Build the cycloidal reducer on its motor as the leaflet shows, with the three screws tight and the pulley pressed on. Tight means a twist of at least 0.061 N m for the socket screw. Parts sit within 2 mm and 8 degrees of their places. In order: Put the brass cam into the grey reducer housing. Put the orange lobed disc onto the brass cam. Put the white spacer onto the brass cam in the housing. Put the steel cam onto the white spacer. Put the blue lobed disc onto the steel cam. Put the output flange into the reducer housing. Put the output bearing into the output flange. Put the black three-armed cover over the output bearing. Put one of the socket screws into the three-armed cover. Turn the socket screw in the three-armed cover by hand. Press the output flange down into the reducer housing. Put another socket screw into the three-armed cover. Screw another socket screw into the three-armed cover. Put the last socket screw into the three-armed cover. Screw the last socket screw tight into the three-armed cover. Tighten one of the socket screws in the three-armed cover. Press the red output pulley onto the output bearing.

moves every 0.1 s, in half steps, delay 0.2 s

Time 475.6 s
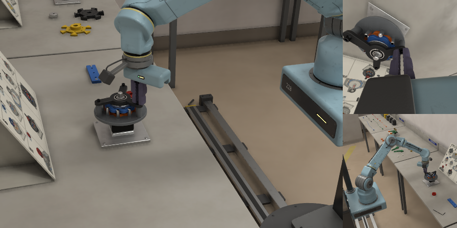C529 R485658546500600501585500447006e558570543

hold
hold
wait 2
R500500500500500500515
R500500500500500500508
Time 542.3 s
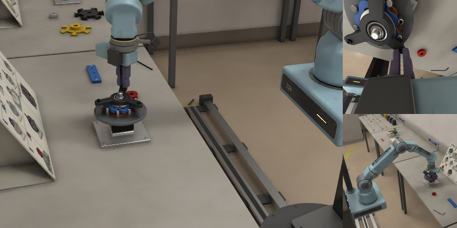C529 R476658566500600499421500562006e541561587

R502502500500510498500
R502502500500510498500
R502502500500510500500
R502502500500510500500
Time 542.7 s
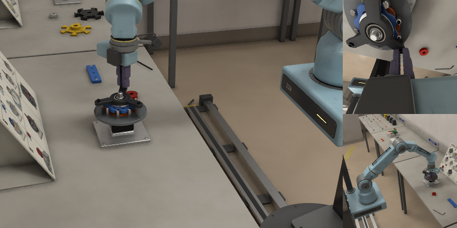C529 R476658566499600499425500567006e541561587

R502502500500510498500
R502502500500510498500
R502502500500510500500
R502502500500510500500
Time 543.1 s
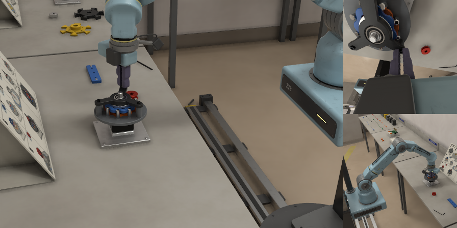C529 R476658566499600499431500572006e541561586

R502502500500510498500
R502502500500508498500
R502502500500508500500
R502502500500510500500
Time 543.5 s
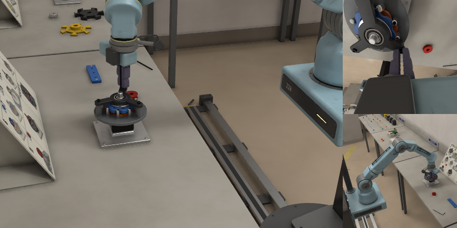C529 R476658566499600499436500577006e541561585

R502502500500510500500
R502502500500510498500
R502502500500510498500
R502502500500512500500
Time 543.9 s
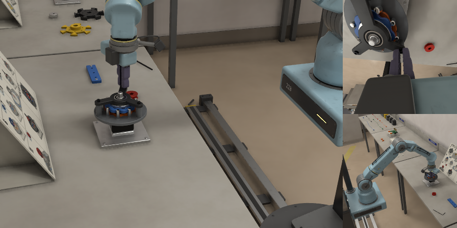C529 R476658566499600499441500581006e541561585

R502502500500518500500
R502502500500522498500
R500500500500494500500
hold
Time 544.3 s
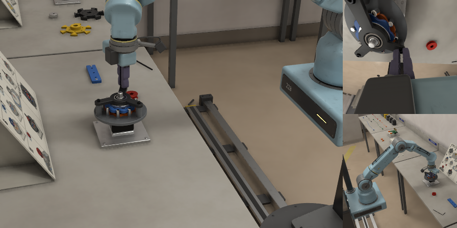C529 R476658566499600499449500586006e541561584

hold
hold
hold
hold
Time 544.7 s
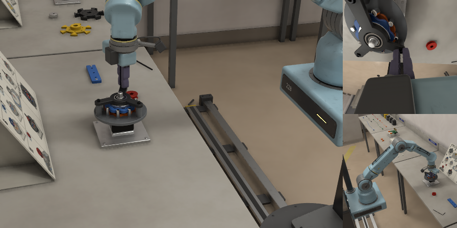C529 R476658566499600499447500585006e541561584

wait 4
R500500500500506500500
R500500500500512500500
R500500500500514500500
R500500500500512500500
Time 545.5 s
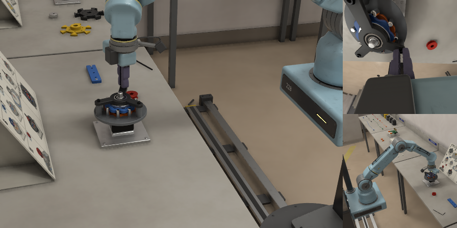C529 R476658566499600499449500586006e541561584

R500500500500510500500
R500500500500508500500
R500500500500506500500
R500500500500504500500
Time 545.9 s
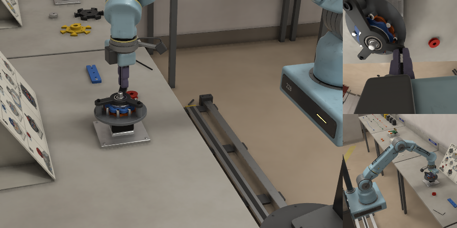C529 R476658566499600499457500590006e542561583

R500500500500504500500
R500500500500506500500
R500500500500510500500
R500500500500512500500
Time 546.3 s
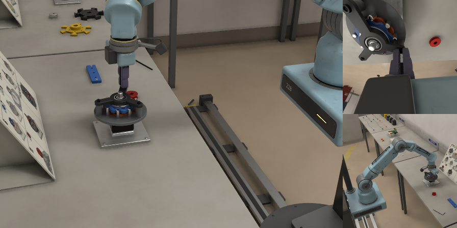C529 R475658566499600499460500592006e542561583

R500500500500514500500
R500500502500514500500
R500500502500510500500
R500500502500506500500
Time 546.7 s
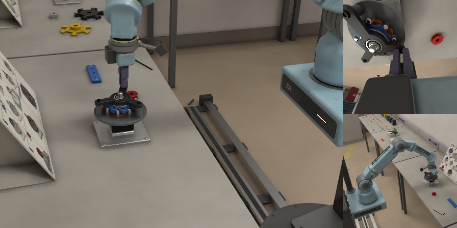C529 R475658566499600499469500595006e542561582

R500500500500506500500
R500500500500498500500
R500500500500496500500
hold
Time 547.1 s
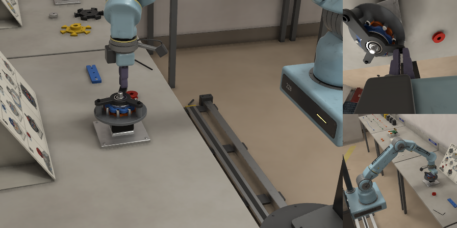C529 R475658566499600499471501596006e542561582

hold
hold
hold
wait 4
R500500500500506500500
